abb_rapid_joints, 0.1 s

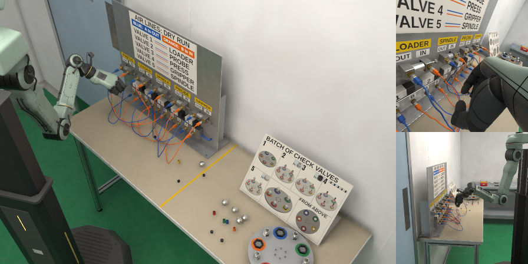R joints -6 12 108 -51 -105 90, 587 -116 216, 32 -19 -93, -16 -98 14, 8, tips 23 35 128, 24 72 130, 8 52 89, -14 48 79. Torso joints 791. Base. Camera -845 -903 1464, 69 18 -70, 25 -97 0
MoveAbsJ [-6.4,12.3,107.9,-51.0,-105.4,90.4], vmax, fine, tool0;
g_MoveTo 8.1;
Set_thumb [22.5,35.1,127.9];
Set_index [24.1,72.3,129.7];
Set_middle [7.9,52.3,89.0];
Set_ring [-13.5,48.5,79.2];
Set_torso [791.3];
Set_base [0.0,0.0,0.0];

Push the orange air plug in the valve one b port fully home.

MoveAbsJ [-2.1,10.9,104.1,-50.9,-100.9,97.8], vmax, fine, tool0;
g_MoveTo 7.0;
Set_thumb [22.5,38.1,128.9];
Set_index [24.1,73.3,130.7];
Set_middle [7.7,52.4,90.4];
Set_ring [-13.6,48.6,80.5];
